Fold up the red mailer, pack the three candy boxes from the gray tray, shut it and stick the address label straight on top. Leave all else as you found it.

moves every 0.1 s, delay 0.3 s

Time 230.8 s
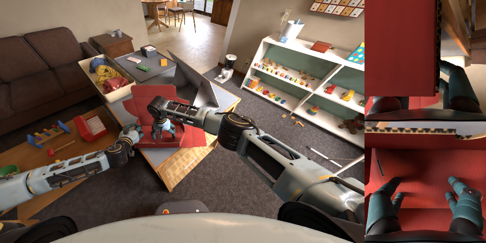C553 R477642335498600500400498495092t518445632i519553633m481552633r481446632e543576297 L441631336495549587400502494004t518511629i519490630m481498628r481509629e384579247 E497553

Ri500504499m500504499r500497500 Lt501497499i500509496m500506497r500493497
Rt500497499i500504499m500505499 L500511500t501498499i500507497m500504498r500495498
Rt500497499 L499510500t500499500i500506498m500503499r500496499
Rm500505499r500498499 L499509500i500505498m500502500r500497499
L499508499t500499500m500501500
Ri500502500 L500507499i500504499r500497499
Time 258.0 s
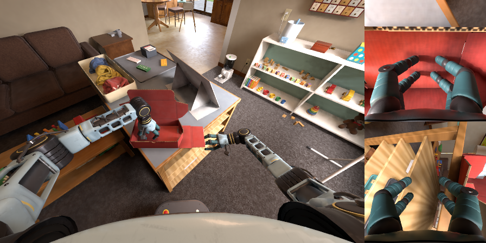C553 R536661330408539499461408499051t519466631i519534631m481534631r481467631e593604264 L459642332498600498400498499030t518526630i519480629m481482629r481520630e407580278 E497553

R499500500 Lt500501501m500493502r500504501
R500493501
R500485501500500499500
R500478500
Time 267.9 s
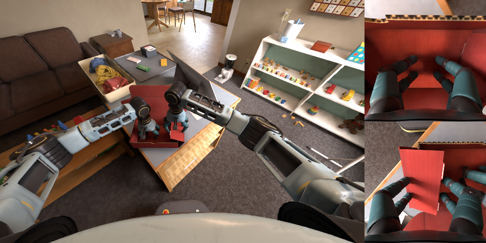C553 R494625335492600500400492498062t519463631i519541631m481541631r481463631e563581297 L459642332499600499400499499033t518527630i519478630m481477630r481525630e407580278 E497553

R503500501500500521500
R504501500500500521500
R504501500499500521500
R504502500500500522500
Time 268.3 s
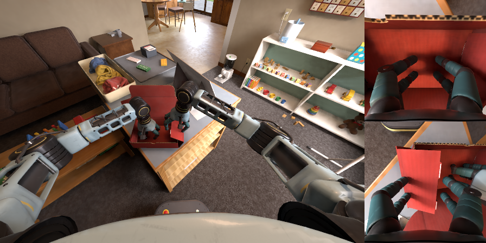C553 R493622335471596500404471498065t519460631i519541631m481541631r481460631e572585294 L459642332499600499400499499033t518527630i519478630m481477630r481525630e407580278 E497553

R504502500500500522500r500500501
R503502501500500522500t500500501
R504503500500500521500r500499501
R504503500499500519500
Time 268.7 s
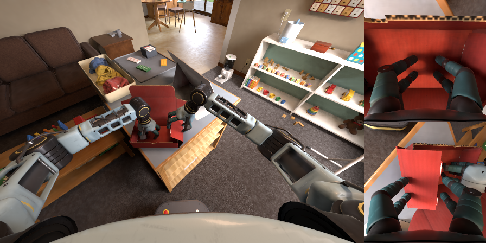C553 R495621335451587500413451498063t519461631i519541631m481540631r481462631e580589290 L459642332499600499400499499033t518527630i519478630m481477630r481525630e406580278 E497553

R502504501500500516500t499498500r500497500
R501506501500500511500t499497500
Rr500496500
R498506501t500496500
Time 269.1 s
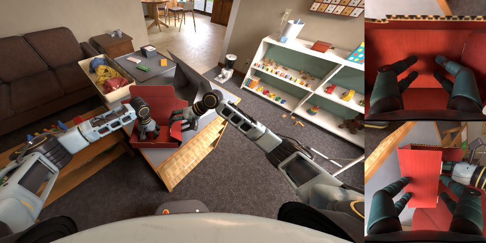C553 R496619335433574499426433498062t519463632i519541631m481540631r481462632e587593283 L459642332499600499400499499033t518527630i519478630m481477630r481526630e406580278 E497553

Rt500497500r500499500
hold
hold
Rr500499500
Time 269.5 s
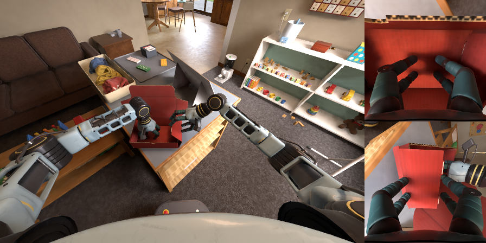C553 R497619335426568499432426498064t518460631i519541631m481540631r481460631e588594280 L459642332499600499400499499033t518527630i519477630m481477630r481526630e406580278 E497553

hold
R498504500500501503500t501497500
R497505499500502507500
R495506498500502508500
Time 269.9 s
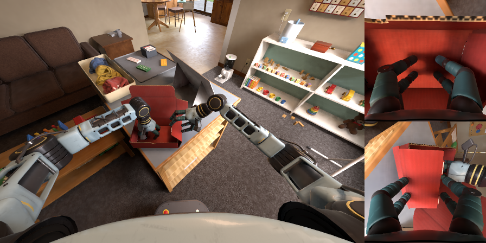C553 R497619335426567500433426498064t518461631i519541631m481540631r481460631e588595281 L459642332499600499400499499033t518527630i519477630m481477630r481526630e406580278 E497553

R493507499499501507500
R493509500500500505500
hold
R497508500r500496500
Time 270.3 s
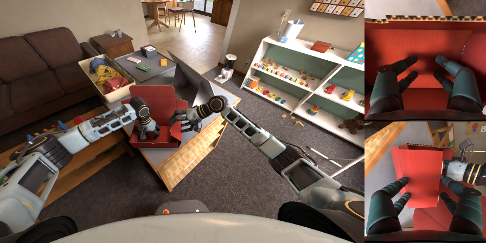C553 R496618335423564501436423499064t519460631i519541631m481540631r481460631e589596279 L459642332499600499400499499033t518527630i519477630m481477630r481526630e406580278 E497553

Rt500494500r500495500
Rt500493500
Rr500494500
R499508500499500499500t500503501i500493500m500493500r500504500
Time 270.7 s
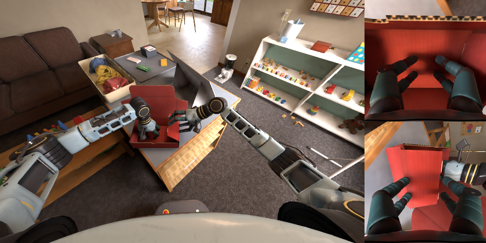C553 R495618335421561500439421499061t519463631i519541631m481540631r481463631e588597278 L459642332499600499400499499033t518527630i519477630m481477630r481526630e406580278 E497553

R502509500499500496500t500505500i500490500m500490500
R504509500500500493500t500505500i500495500m500495500r500505500
R503507500500500491500t500499500i500495500m500495500r500504500
R500505500500500490500t500505499i500491499m500491498r500508499
R496504501499500487500t500507499i500488498m500488498r500511498
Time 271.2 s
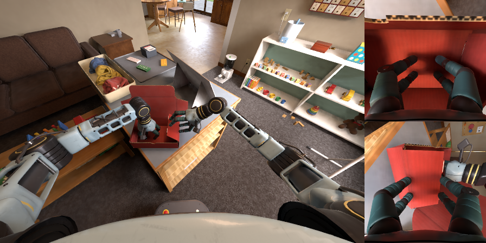C553 R495619334422563500437422500051t519467631i519534631m481534631r481467631e588596278 L459642332499600499400499499033t518527630i519477630m481477630r481526630e407580278 E497553

R495505501500500485500t500509499i500489498m500489498r500512498
R495503501500501483500t500502500i500497499m500497499r500505499
R495504501500501482500t500495501i500507501m500507501r500493501
R495507501500500482500i500509502r500491502
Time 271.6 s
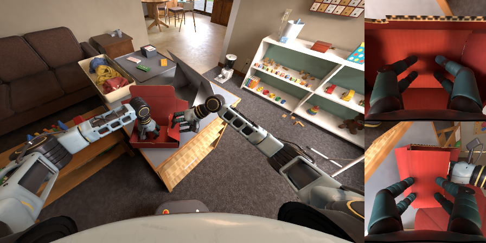C553 R496621334430572500428430500035t519474630i519525630m481525630r481474630e587595281 L459642332499600499400499499033t519527630i519477630m481477630r481526630e406580278 E497553

R495506500500500481500t500493502
R495507501499500481500t500493502i500503501m500503501
R495508500500500482500t500494501
R495508500500500482500r500497500
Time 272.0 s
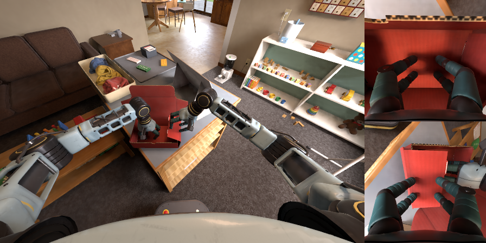C553 R495621335446584500416446500039t518474630i519529631m481528630r481474630e583591287 L459642332499600499400499499033t519527630i519477630m481477630r481526630e407580278 E497553

R495508500500500482500
R496510500500500482500
R496509500500500482500r500500501
R496511501500500482500t500499501
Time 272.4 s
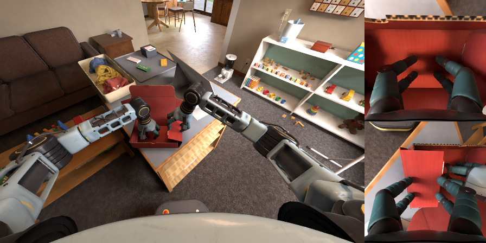C553 R494622334465594500406465500046t519468631i519530631m481530631r481469631e576586292 L459642332499600499400499499033t519527630i519477630m481476630r481526630e407580278 E497553

R497514500500501483500t500501500r500501500
R498517500499501485500t500502500
R499520500499500488500r500501500
R501524500499500492500t500501500r500501500
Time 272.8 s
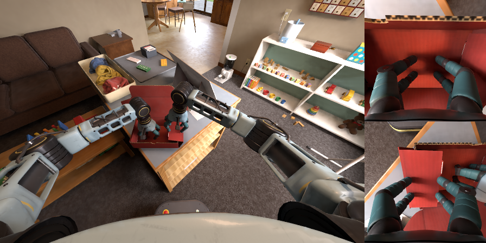C553 R493624335485599501401485500047t518468631i519531631m481530631r481468631e567583296 L459642332499600499400499499033t519527630i519477630m481476630r481526630e407580278 E497553

R502527500m500497500
R502529500i500499500m500496500
R503530500
R500503503500500500500t500500502m500494501 L500503503
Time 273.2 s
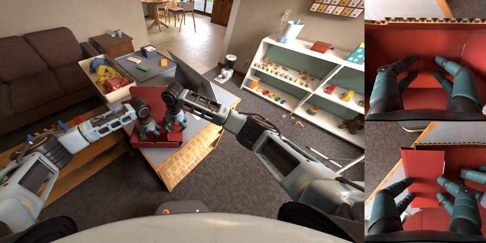C552 R493625335498600501400498500045t518470630i519531631m481533631r481470631e560580298 L459643333499600499400499499033t518526630i519477630m481476630r481525630e407580279 E497553

hold
Ri500498500m500493501
hold
Rm500495500
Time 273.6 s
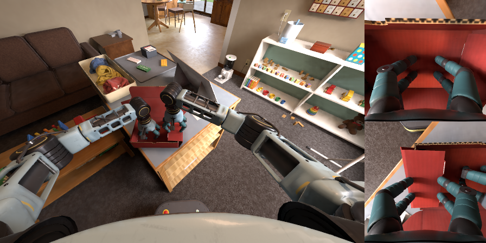C553 R493625335500600501400500500045t519470631i519531631m481533631r481470631e559579298 L459642333499600499400499499034t518526630i519476630m481475631r481526631e407580278 E497553

Ri500501500
L500504498
R501506499 L500506498
R501507499t500502499 L500507498
R501508499 L500508498
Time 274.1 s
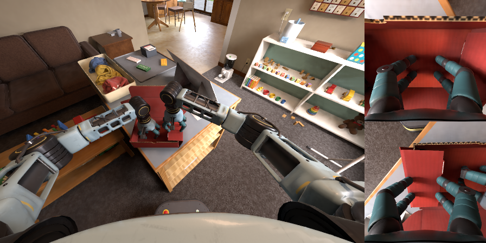C553 R493625335499600502400499500045t518469632i519530631m481530631r481470631e559579297 L459642332499600499400499499036t518527631i519475631m481474631r481526631e407580277 E497553

L500509498
R501508499t500503499
hold
hold
R501508499498500500500t500501500i500495500m500498500r500505500 L500509498
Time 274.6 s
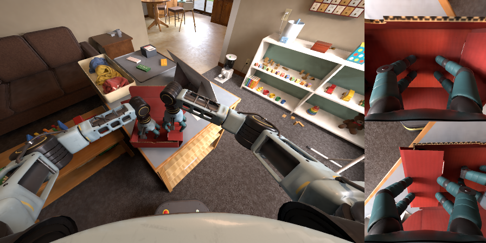C553 R493625335499600502400499500046t518469631i519530631m481530631r481470631e559579298 L459642333499600499400499499036t518527630i519475630m481474631r481527631e407580278 E497553

R501509499497499501500m500499500
R501508499t500500501i500495500
R500508499i500499500
hold
R500508498
R500505498t500506499i500490498m500491499r500508499
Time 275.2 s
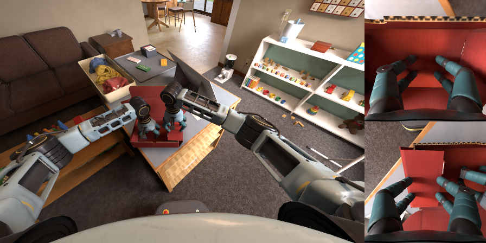C553 R493625335498600501400498499045t518469631i519530632m481530631r481470631e559579298 L459642333499600499400499499036t518527630i519475630m481475631r481527631e407580278 E497553

R500502498t500516495i500475492m500476493r500523493
R500500499t500526491i500462484m500463485r500536485
R500498499t500524492i500466486m500467487r500530488
R501498499t500521493i500467486m500483492r500514494
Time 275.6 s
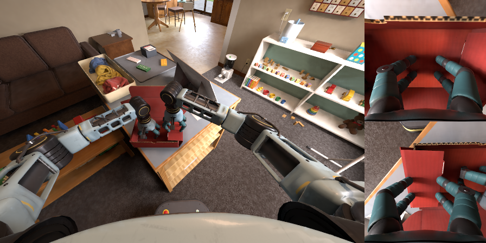C553 R493625335498600501400498499044t518469631i519530632m481530631r481470631e559579298 L459642333499600499400499499036t518527630i519475630m481475631r481527631e407580278 E497553

Rt500490506i500516507m500516507r500483508
Rt500488506
Rt500490505i500519508
Ri500511503m500511503
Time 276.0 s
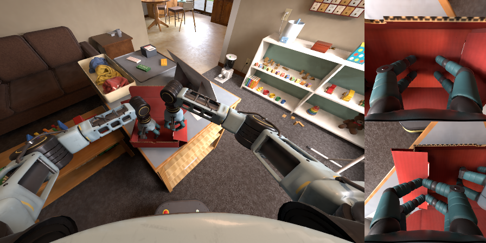C553 R493624335498600500400498499000t518490625i519502622m481506624r481494624e559579298 L459642333499600499400499499036t518527630i519475630m481474631r481527631e407580278 E497553

Ri500507502m500507502
Ri500506501m500504501
Ri500506501m500504501
R499502500500500501500i500506501m500504501
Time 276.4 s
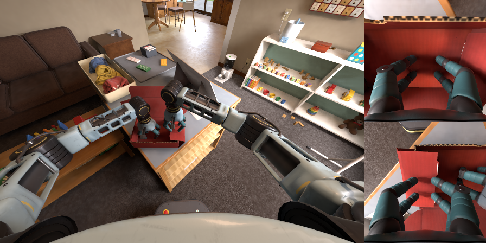C553 R493624335498600500400498499025t518478631i519519630m481520630r481479631e559579298 L459642333499600499400499499036t518527630i519475630m481474631r481527631e407580278 E497553

R499503500500500504500
R500504499500500508500i500501500
R502504499500500514500i500498500
R504504499499500517500i500497500m500503501
